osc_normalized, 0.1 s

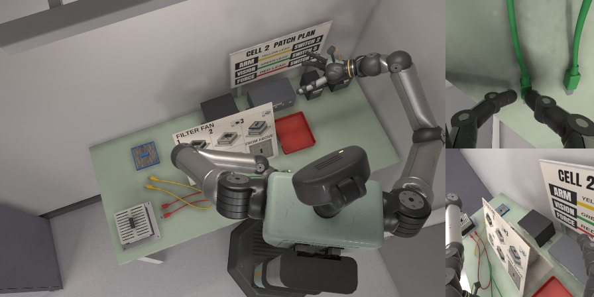R 556 39 441, -1 90 -44, 94 -14 -31, 126, tips 0 -76 145, 23 103 129, 0 74 147, -23 103 129. L 259 27 26, 15 -35 -92, 99 0 16, 7, tips 0 15 144, 23 -100 132, 0 -11 145, -23 -100 132. Base. Camera -150 218 1620, 33 6 -94, 10 -99 -3

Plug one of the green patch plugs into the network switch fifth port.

[0.000, 0.000, 0.000, 0.000, 0.000, 0.000, -1.00, 0.000, 0.000, 0.000, 0.000, 0.000, 0.000, 0.000, 0.000, 0.000, 0.000, 0.000, 0.000, 0.025, 0.001, -0.003, -0.005, 0.013, -0.001, 1.00, 0.000, 0.074, 0.032, 0.000, -0.021, -0.023, 0.000, -0.094, 0.048, 0.000, -0.021, -0.023, 0.000, 0.000, 0.000]
